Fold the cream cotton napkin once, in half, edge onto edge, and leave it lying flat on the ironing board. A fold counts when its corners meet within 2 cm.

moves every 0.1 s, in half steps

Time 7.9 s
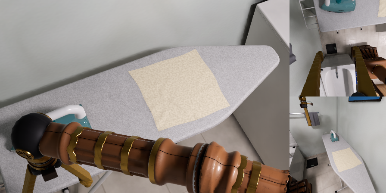C558 R445808368500600500591500541140

R500500500500500500460
R510498511500500500460
R522500527500500500460
R539502548
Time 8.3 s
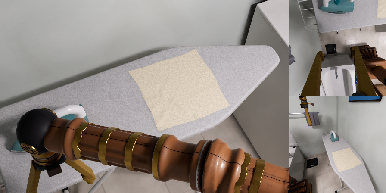C558 R448808372500600500591500541131

R554506565500500500460
R563510574500500500460
R564516578502500499460
R565520580502500499460
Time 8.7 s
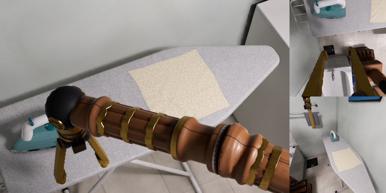C558 R461811388499600499591501541096

R562522579502500499460
R564528578504500498460
R562532577504500498460
R561534575501500497463
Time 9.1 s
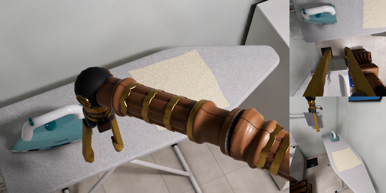C558 R474817405499600499591501541060

R561536575
R563540574504502498500
R560542573
R559546571
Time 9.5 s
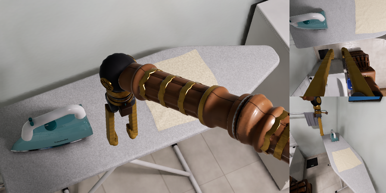C558 R487826421499600499592501540036

R559548571
R556550571
R555552569
R555554567
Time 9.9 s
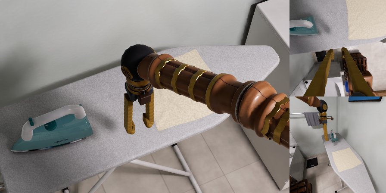C558 R500837436499600499592501540036

R555558567
R553562563
R550564562
R545562556
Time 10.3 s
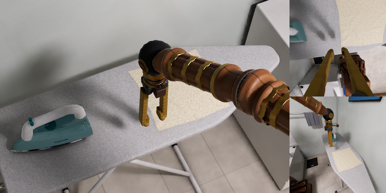C558 R511851450499600499592501540036

R538556546
R526544532
R516532519
R507516510
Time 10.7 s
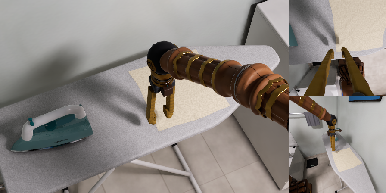C558 R516860456500600500592501540036

R504506503
hold
hold
R502502499
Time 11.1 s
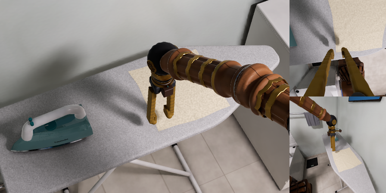C558 R516860456500600500592500540036

R506520499
R510540497
R510550497
R508550498
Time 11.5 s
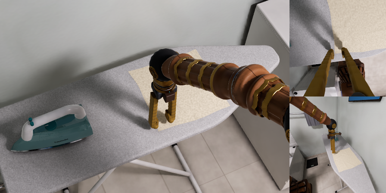C558 R518869456500600500592500540036

R504538498
R502522499
R500508500
hold
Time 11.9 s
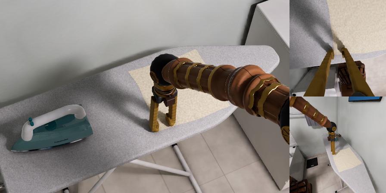C558 R518873456500600500592500540036

R500500500
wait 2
R500502500499500498500
R500504500
R500506500
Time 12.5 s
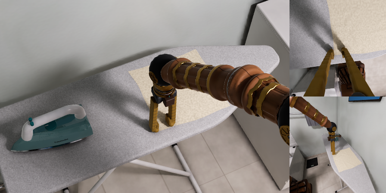C558 R518874456501600500592500540036

R502504499
R502504499
R500504500500500500492
hold
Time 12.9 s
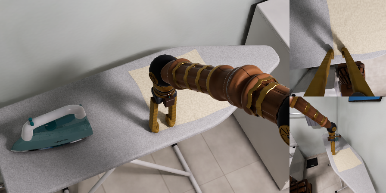C558 R518875456501600500592499540037

hold
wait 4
R499506498
hold
hold
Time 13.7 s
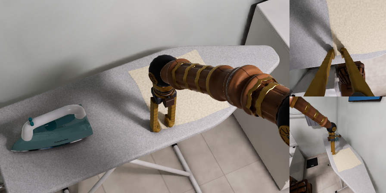C558 R518875456501600500592499540029

R499504498498500501492
hold
R500506500
hold
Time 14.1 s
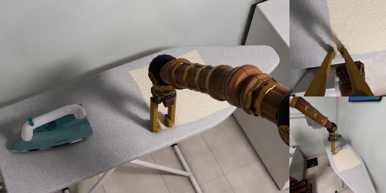C558 R518875456501600500592499540029

hold
hold
R499504498499500503491
hold
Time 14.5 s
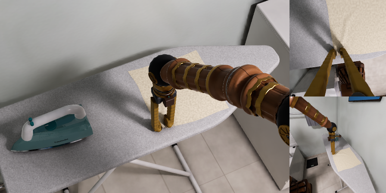C558 R518874456501600500592499540017

hold
hold
R497504499500500500494
R497504499500500500494
